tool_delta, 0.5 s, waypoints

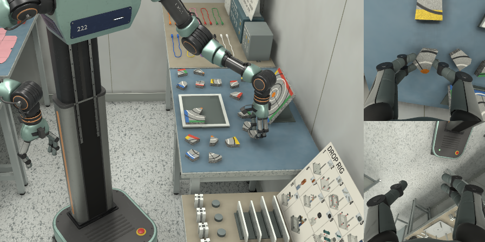R -421 946 1084, 2 100 1, 64 -2 77, 70, tips 0 -44 146, 12 43 147, -12 43 147. L 338 1063 1404, 1 100 -2, -27 2 96, 30, tips 0 24 145, 12 -23 146, -12 -23 146. Base. Camera 1111, 2 59 81, 100 -4 0

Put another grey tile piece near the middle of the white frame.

R500500500500500500501t500500500i500500500m500500500 L540574485499498412486t500491497i500508497m500508498 B500500499
